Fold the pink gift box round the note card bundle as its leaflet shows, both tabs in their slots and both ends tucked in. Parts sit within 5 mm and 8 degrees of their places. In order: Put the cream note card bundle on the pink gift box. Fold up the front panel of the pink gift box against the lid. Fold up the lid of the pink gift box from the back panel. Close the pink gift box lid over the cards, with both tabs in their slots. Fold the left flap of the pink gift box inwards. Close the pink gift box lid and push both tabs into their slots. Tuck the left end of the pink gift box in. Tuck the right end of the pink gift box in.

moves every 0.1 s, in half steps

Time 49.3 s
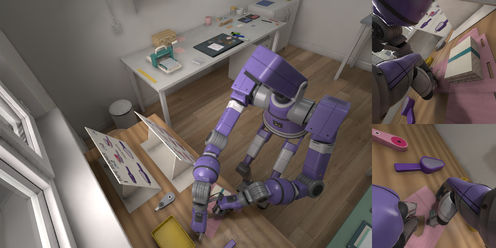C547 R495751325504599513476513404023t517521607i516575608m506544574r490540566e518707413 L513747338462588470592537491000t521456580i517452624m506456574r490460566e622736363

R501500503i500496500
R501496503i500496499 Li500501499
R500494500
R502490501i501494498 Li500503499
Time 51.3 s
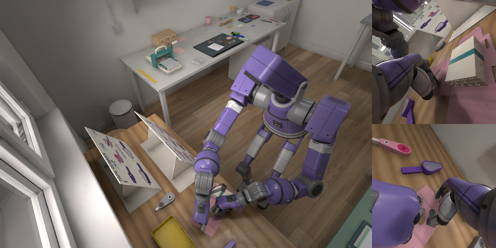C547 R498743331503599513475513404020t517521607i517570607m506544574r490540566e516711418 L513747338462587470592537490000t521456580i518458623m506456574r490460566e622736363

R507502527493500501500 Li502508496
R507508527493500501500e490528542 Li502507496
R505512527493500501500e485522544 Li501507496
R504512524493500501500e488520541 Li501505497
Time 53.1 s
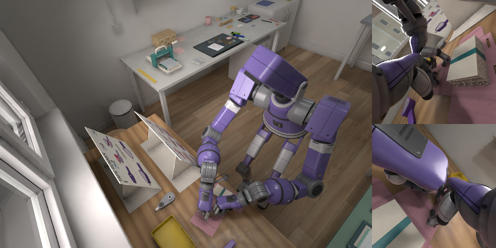C547 R502751343500600500475500403021t517521607i517572608m506544574r490540566e514725437 L513747338462587470592537490000t521456580i520458622m506456574r490460566e622736363

R499498497 Li500508496
R499484488 Li499507496
R497468477 L504518500
R496468465505500498500e488464459 L505502498503502497500i500505497
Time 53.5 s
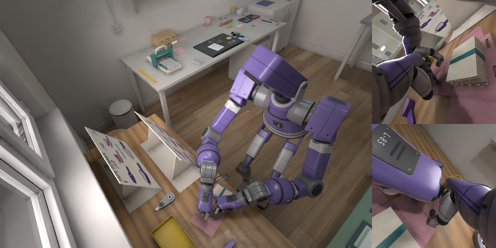C547 R502746340500600501475501403021t517521607i517572608m506544574r490540566e514722434 L513747338462588470593537490000t521456580i520459622m506456574r490460566e622736363

R495476458511500496500 L509488500504508500500
R495488454512500497500 L514484502506516505500i499503499
R501500454512500497500 L518486504509524509500i498496502
R509512462512500499500 L522494506513528510500i498495503
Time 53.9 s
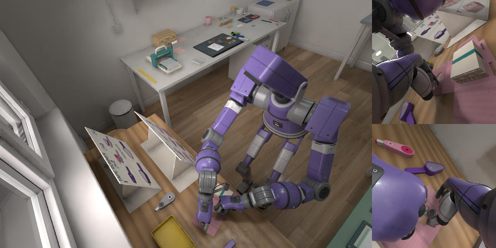C547 R501745331503599510475511404021t517521607i517572608m506544574r490540566e514713422 L516744339456588481589541480000t521457581i518458622m506456574r490460566e626734358

R513518471510500498500 L523500506515530511500i499497501
R509514484 L523502506515530511500
R504506495 L523504504515530511500i499496502
L518508504513528510500i499496502
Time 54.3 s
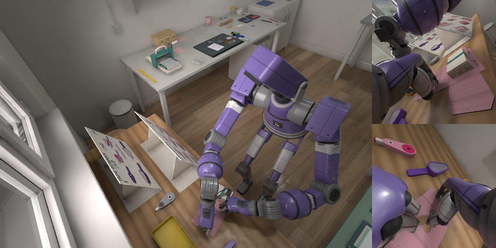C547 R503747328504599514475514404021t517521607i517572608m506544574r490540566e517710417 L521745341446584501579551466000t521456580i518454624m506456574r490460566e633730353

R500500500 L516512503512524508500
L512520503508516506500
L505526502505508504500
L501520503
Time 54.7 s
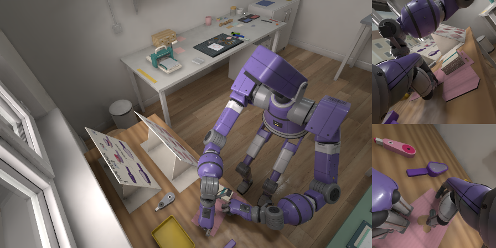C547 R503747328503599514475514404021t517521607i517572608m506544574r490540566e517710417 L523748342443581511573556461000t521456580i517452625m506456574r490460566e633730353

Li500501500
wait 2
Li500501500
L499512502
L499510502
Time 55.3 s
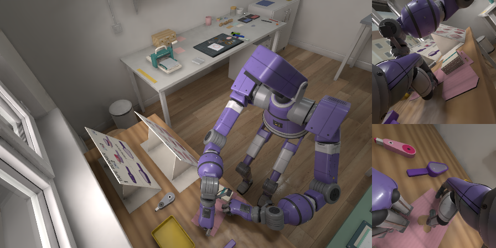C547 R503747328504599513475514404021t517521607i517572608m506544574r490540566e517710417 L523748342443581511573556461000t521456580i517451625m506456574r490460566e633730353

R495500498 L497496503500498496500
R492500494 L493484501496492494500
R490498493 L489480499493484492500i500502499
R488498492 L487484499489478491500i500501500
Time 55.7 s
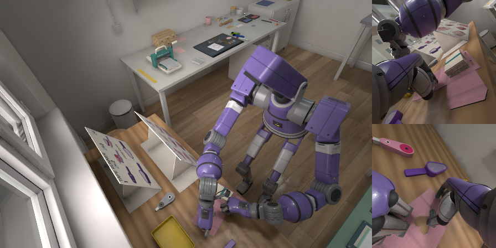C547 R501747327504599514475514404021t517521607i517572608m506544574r490540566e517709416 L521745341447584503579551465000t521456580i517453624m506456574r490460566e633729352

R484498491 L483492499487474490500i500499500
R483498490 L482496496486472492500
R482502492 L481500498484472491500
R484502493 L481502498485470489500i500501500
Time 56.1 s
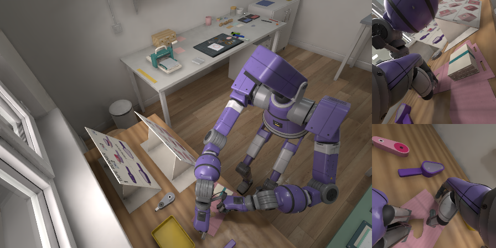C547 R498747325504599514475514404021t517521607i517572608m506544574r490540566e517706414 L518745340453587486587543476000t521456580i517452624m506456574r490460566e631731354

R485504493 L484506497487472490500i500502500
R487504494 L486512498488476492500i500501500
R492504494 L492522498492486494500i500499500
R494502495 L498526499497494497500
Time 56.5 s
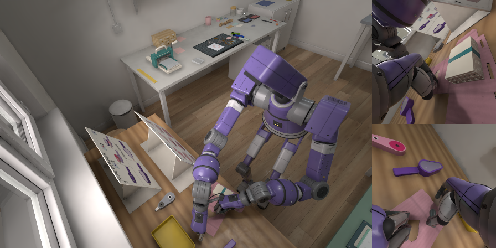C547 R495748324504599514475514404021t517521607i517572608m506544574r490540566e517704412 L515747339462588472592536488000t521456580i517453624m506456574r490460566e626734360

R495502498 L500518500498498499500
Li500499500
hold
L501518498
R500502500
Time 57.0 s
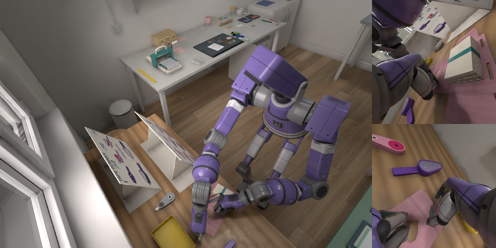C547 R495748323504599513475514404021t517521607i517572608m506544574r490540566e517703411 L515747339461587471592537489000t521456580i518454624m506456574r490460566e626735361

hold
hold
R500510500
R501518503
R503520503
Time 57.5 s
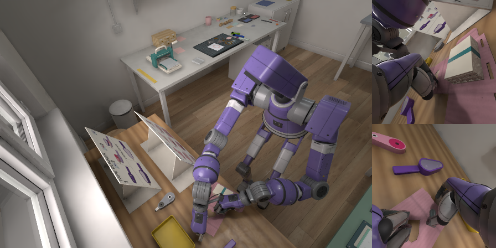C547 R495750324504599514475514404021t517521607i517572608m506544574r490540566e517705412 L515747339461587471592537489000t521456580i518454624m506456574r490460566e626735361

R503514503
R505508504
R506506507 Li500498501
R505506509
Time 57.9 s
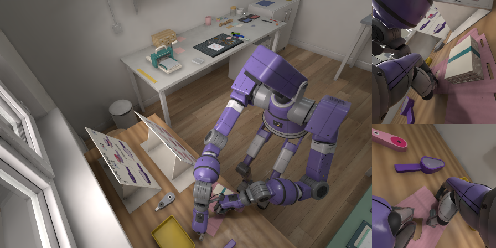C547 R496751325503599513475513404022t517521607i517573607m506544574r490540566e517707414 L515747339461587471592537489000t521456580i517454624m506456574r490460566e626735361

Li500497501
R501504503 Li499496501
hold
R499502502 Li499495501
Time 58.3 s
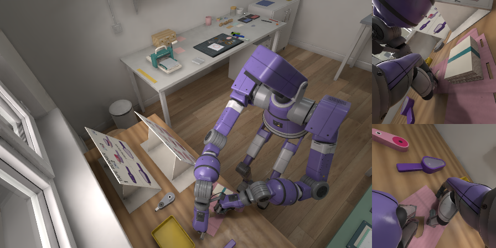C547 R497751326503599513475513404022t517521607i517573607m506544574r490540566e517708414 L515747339461587471592537489000t521456580i517453624m506456574r490460566e626735361

R499498502
R499492502
R502488501 Li499496501
R501488503
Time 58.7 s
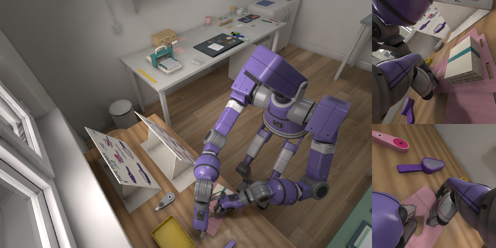C547 R497749326503599513475514404022t517521607i516574608m506544574r490540566e516708415 L515747339461587471592537489000t521456580i517453624m506456574r490460566e626735360

R503488503i500498500
R504488506 Li499495501
R504488506 Li499495501
R503494503i501496499 Li499494501
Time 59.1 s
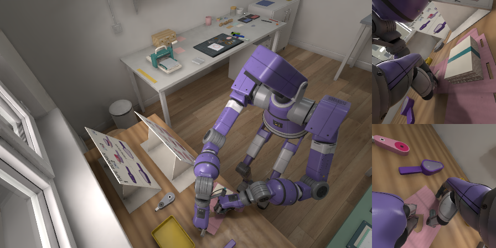C547 R498746327503599513475514404023t517521607i516575609m506544574r490540566e515708416 L515747339461587471592537489000t521456580i517453624m506456574r490460566e626735360

hold
Li499493501
Ri501495498
Li499492502
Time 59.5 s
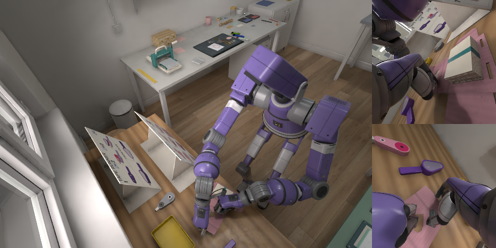C547 R498746327503599513475514404023t517521607i516574608m506544574r490540566e515708416 L515747339461587471592537489000t521456580i517453624m506456574r490460566e626735360

Ri501494498 Li499491502
hold
Li498490502
Li498490502
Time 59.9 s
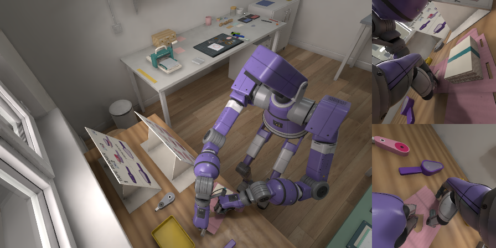C547 R498746327503599513475514404022t517521607i516573608m506544574r490540566e515708416 L515747339461588471592537489000t521456580i517453624m506456574r490460566e626735360

R501502503 Li498489502
R506496507 Li498489502
R508490510i501495498 Li498489502
R509490515 Li498489502
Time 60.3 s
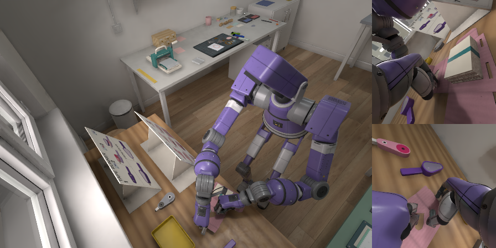C547 R499744329503599513474513404022t517521607i517573607m506544574r490540566e515709417 L515748339461588471592537489000t521456580i517451625m506456574r490460566e626735360

R510492518 Li498489502
R510496522 Li498488502
R507500523500500500500
R504504524497500501500i500498501 L498516499
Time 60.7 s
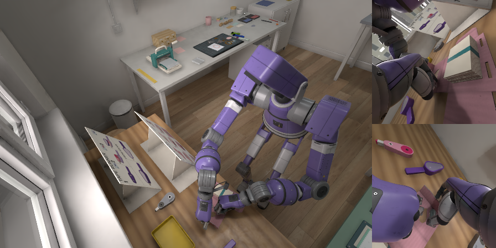C547 R501742333503599512474513404020t517521607i517570606m506544574r490540566e514712421 L515748339462588471592537489000t521456580i516447626m506456574r490460566e626735361

R504506524493500501500
R504508524493500501500i500499501
R504512526493500501500i500499501
R504516526492500503500i500500501e492524541 Li499494501
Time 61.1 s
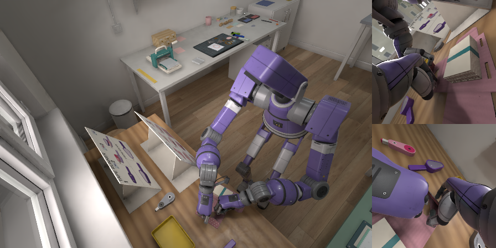C547 R502744339501600506474506404021t517521607i517571608m506544574r490540566e513717428 L515748339461588471592537489000t521456580i516446626m506456574r490460566e626735361

R504518524490500502500
R506520520491500500500 Li499495501
R505522518493500501500i500500499
R507522514 Li499496500
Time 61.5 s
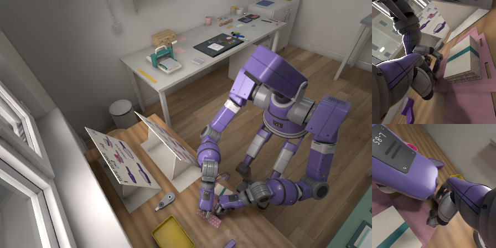C547 R503748343500600500474500403021t517521607i517572608m506544574r490540566e512723437 L515748339461587471592537489000t521456580i516445626m506456574r490460566e626735361

R507522510
R504518506 Li500497500
R501514503i500501500 Li500499500
Ri500500501 Li500500499
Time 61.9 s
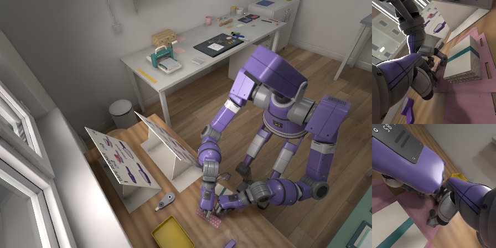C547 R504750344500600499474499403021t517521607i517572606m506544574r490540566e513724439 L515748339461587471592537489000t521456580i516446626m506456574r490460566e626735361

hold
Li500501499
Ri500501502 Li500501499
Li500502499
hold
Ri499501503
R500504500 Li500502499
R501490489 Li501503499
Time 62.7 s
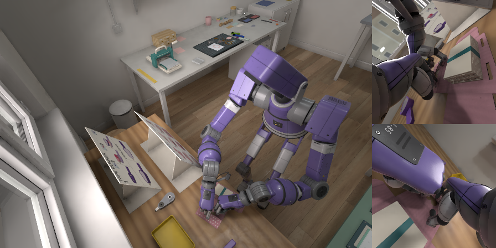C547 R504750344500600499474499403021t517521607i517572608m506544574r490540566e513724439 L515748339461587471592537489000t521456580i516448626m506456574r490460566e626735361

R497476477 L503510499
R494470464507500499500 L504496500503504497500
R493474457512500497500 L508482502504508500500i500503499
R497486453513500495500 L514480502507516503500
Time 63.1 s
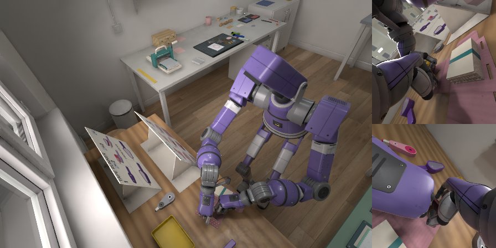C547 R503745336502600506474506404022t517521607i516573609m506544574r490540566e513719429 L516745340460588474592537486000t521456580i517454624m506456574r490460566e626734359

R501500454512500497500i500500499 L518488504512524508500
R509514462510500498500 L522496506513528510500i500498501
R514518474507500499500i500500499 L523500504515528511500e533480476
R510514487 L523502504515530511500e527482479
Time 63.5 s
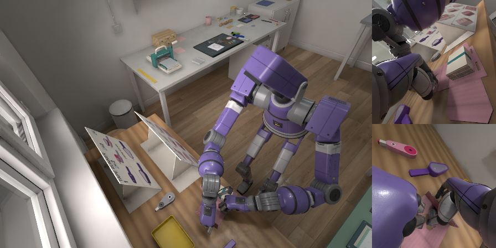C547 R505747329504599513474514404022t517521607i516573608m506544574r490540566e516712419 L520744341450586492584546472000t521456580i517452625m506456574r490460566e633730353

Rm500500502 L523504504515530511500
R500502500500500500500 L519508502513526510500
L517512501511522509500
L510522502508514506500
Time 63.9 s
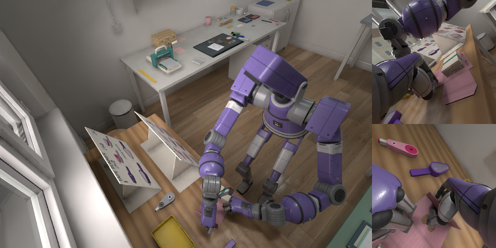C547 R505747329504599513475514404022t517521607i516573608m506544575r490540566e517712418 L524746342444583509574555461000t521456580i517452625m506456574r490460566e636728351

L504526502505508502500
L501518503
Rm500500499 Li500501500
hold
Li500502499
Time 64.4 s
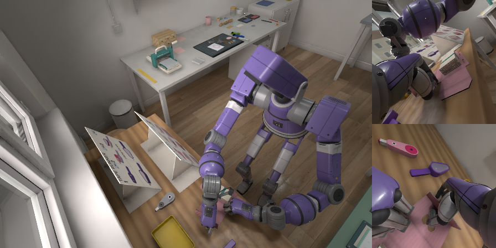C547 R505747329504599513475514404022t517521607i516573608m506544574r490540566e517712418 L525748342443582511573556461000t521456580i517451625m506456574r490460566e636729352

Li500502499
hold
R497500497 Li499500500
R488496488500502500500
R481494480 Li499500500
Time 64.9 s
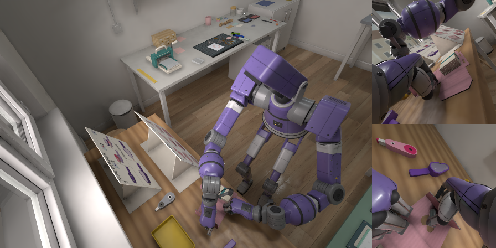C547 R504747328504599513474514404022t517521607i516573608m506544574r490540566e517711417 L524748343443582511573556461000t521456580i517451625m506456574r490460566e636729352

R482496481500502500500 Li500502499
R489500486
R493500490
R494500493
